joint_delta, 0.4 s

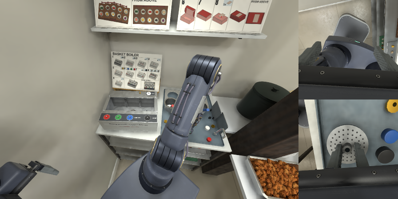R joints 68 22 -23 127 37 19 -164, 85 -478 33, 6 6 -100, 66 -75 0, 24. L joints -42 -12 -4 113 -16 91 60, 250 156 381, 0 0 -100, 34 -94 0, 110. Torso joints 593. Base. Head -47 48. Camera 24 -59 765, 46 -49 -74, -73 -68 0

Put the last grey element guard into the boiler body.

R489484488502474511524476 L500500500499500501500500 B500500500
